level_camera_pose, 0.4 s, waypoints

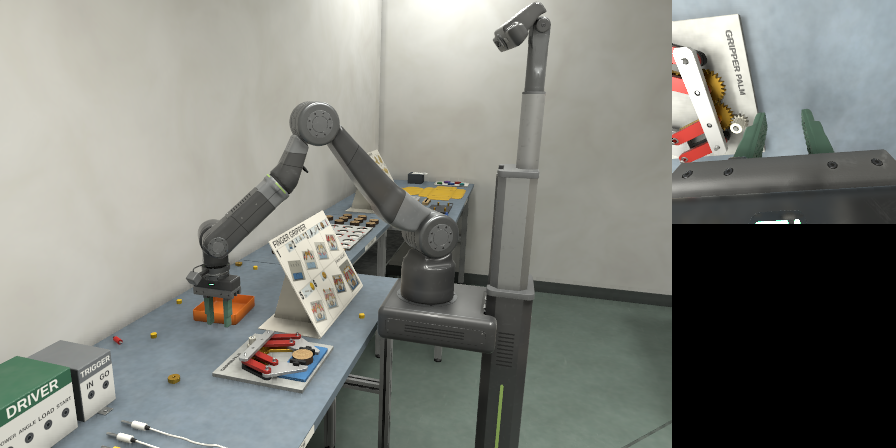R -298 556 1208, 0 100 0, -95 0 32, 39. Base. Camera 644, 0 24 97, 100 0 0
R425639552500600500405500532039 B500500500

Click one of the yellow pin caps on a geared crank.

R392639566500600500406500535039
